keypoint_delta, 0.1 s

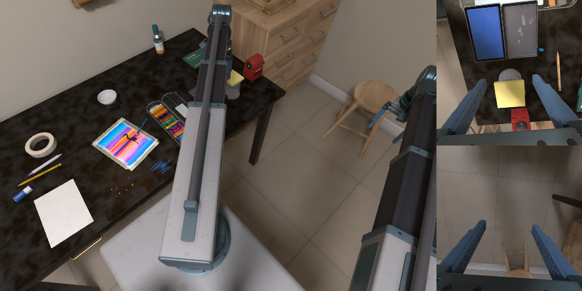R 584 687 495, 0 100 0, -67 0 75, 80. L 11 687 815, 0 100 0, -67 0 75, 80. Camera 868, 0 84 54, 100 0 0

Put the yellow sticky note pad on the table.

R500500500500500500500500500 L526500520501500500501501500
